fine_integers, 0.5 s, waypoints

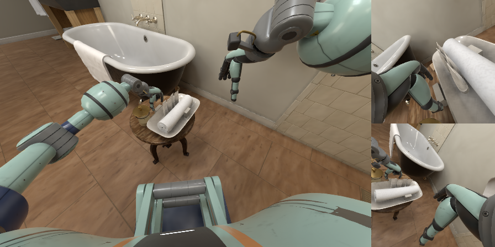R 458 -181 771, 0 0 -100, 100 0 0, 96, tips 15 -12 123, 21 106 124, 4 106 125, -13 107 122. L 679 96 524, 1 0 -100, -83 55 0, 45, tips 15 -6 124, 15 -88 125, 6 -43 74, -10 -40 66. Camera 121 -8 1002, 64 -7 -77, -10 -99 0
45797,-18127,77128,22211,22214,-24,9600,1494,-1202,12307,2111,10564,12424,394,10632,12533,-1255,10667,12163,67878,9578,52383,-14845,27615,2,4512,1465,-569,12444,1513,-8819,12532,630,-4343,7429,-994,-4001,6618

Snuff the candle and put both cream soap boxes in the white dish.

45796,-18133,77122,22210,22213,-12,9600,1492,-1200,12307,2113,10562,12425,393,10631,12533,-1256,10666,12164,67905,9542,49936,-14990,27597,-101,3529,1466,-1248,12443,1517,-8007,12532,632,-4337,7365,-995,-3994,6618
